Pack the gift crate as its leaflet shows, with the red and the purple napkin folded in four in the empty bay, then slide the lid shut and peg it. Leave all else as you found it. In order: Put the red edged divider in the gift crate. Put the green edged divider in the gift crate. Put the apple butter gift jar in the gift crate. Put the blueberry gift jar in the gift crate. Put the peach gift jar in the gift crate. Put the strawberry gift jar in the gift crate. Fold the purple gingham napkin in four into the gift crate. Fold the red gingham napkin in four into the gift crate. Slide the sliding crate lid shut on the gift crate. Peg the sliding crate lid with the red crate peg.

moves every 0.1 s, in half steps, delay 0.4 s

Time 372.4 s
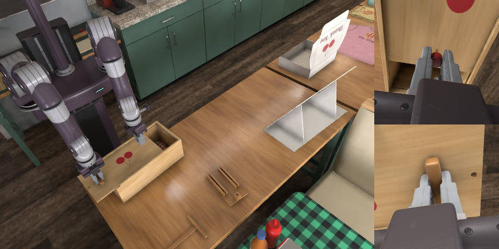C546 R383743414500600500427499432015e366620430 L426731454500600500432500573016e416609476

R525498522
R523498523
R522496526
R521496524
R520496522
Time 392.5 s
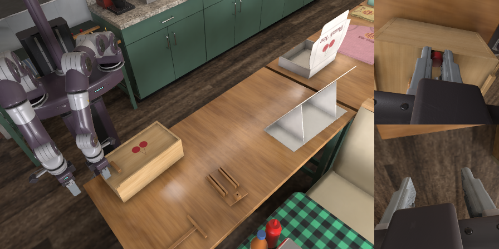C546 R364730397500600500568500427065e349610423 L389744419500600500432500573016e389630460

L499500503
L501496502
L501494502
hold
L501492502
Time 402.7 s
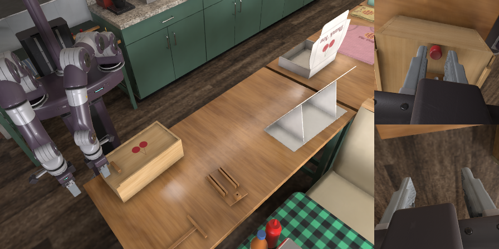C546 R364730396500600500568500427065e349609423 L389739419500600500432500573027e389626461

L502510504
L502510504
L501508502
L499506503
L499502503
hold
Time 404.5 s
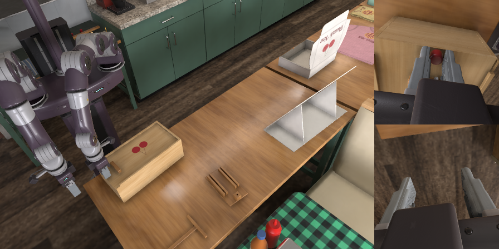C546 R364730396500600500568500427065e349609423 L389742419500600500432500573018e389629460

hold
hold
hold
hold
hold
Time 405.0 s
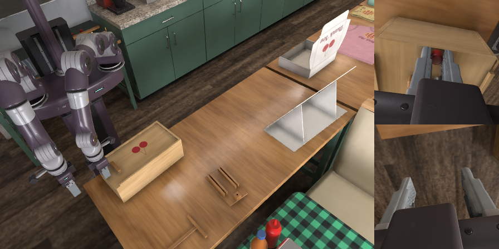C546 R364730396500600500568500427065e349609423 L389742419500600500432500573016e390629460

hold
L501498502
L499498503
hold
L499496503
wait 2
L499496503500500500492
L501498502500500500516
hold
L500498504
hold
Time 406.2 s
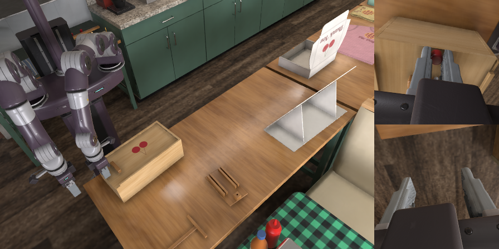C546 R365730396500600500568500427065e349609423 L389742419500600500432500573016e389628460

L502498504498500501505
hold
L501498502500500500505
L500490504
L500480504500500500510
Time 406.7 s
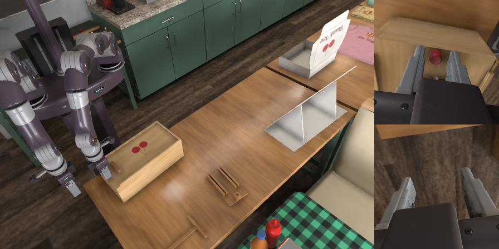C546 R364730396500600500568500427065e349609423 L389742420500600500432500573037e389628460

L501468502
L501460502500500500512
L505456507
L511458515500500500513
L517460519
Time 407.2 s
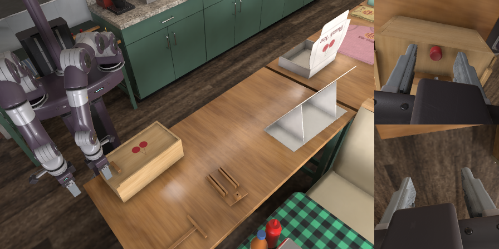C546 R364730396500600500568500427065e349609423 L389740420500600500432500573052e389627461

L522462521502500499506
L522462521
L522462521500500500505
L523466523
L523468525500500500504
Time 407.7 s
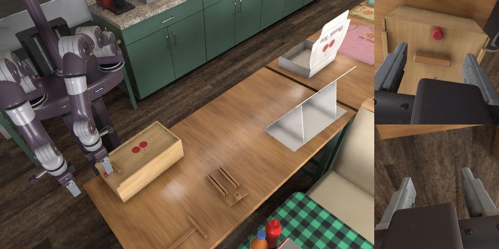C546 R364730396500600500568500427065e349609423 L392727423500600500432500573083e392615466

L523470525
L523476523
L519484518
L513490514
L506494510
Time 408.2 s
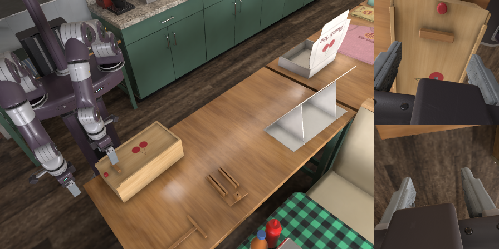C546 R364730396500600500568500427065e349609423 L399718428500600499432500573092e395606472

hold
L499498503
hold
hold
hold
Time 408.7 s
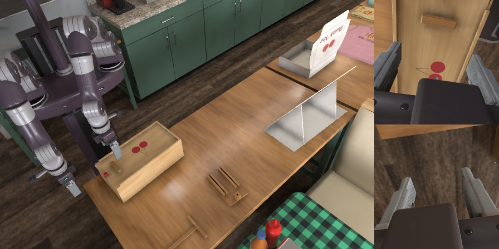C546 R364730396500600500568500427065e349609423 L402716431500600500432500573092e397604474

hold
hold
hold
hold
hold
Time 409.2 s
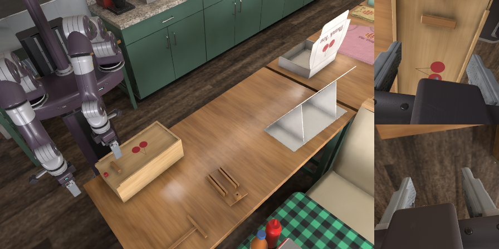C546 R364730396500600500568500427065e349609423 L402716431500600500432500573092e397604474

hold
hold
hold
hold
hold
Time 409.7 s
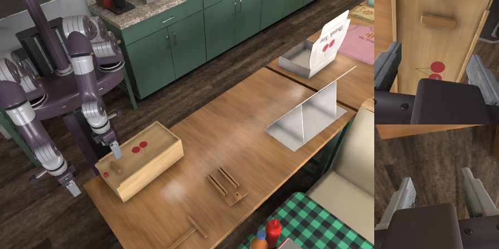C546 R364730396500600500568500427065e349609423 L402716431500600500432500573092e397604474

done
